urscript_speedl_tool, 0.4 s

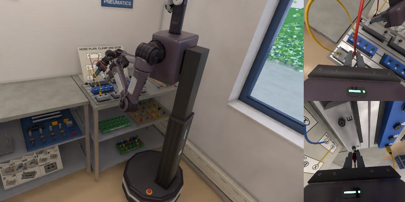R -370 671 1432, -51 82 -25, 43 0 -90, 13. L -239 619 1273, -52 82 24, 42 0 91, 12. Base. Camera 1612, 7 51 86, 99 -14 0

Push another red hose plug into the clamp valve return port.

speedl(in_tool([0.007, 0.001, 0.014, 0.00, 0.00, 0.00]), a=5) # right
rq_move(255) # right
speedl(in_tool([0.000, 0.000, 0.000, 0.00, 0.00, 0.00]), a=5) # left
rq_move(255) # left
set_base([0.000, 0.000, 0.000])
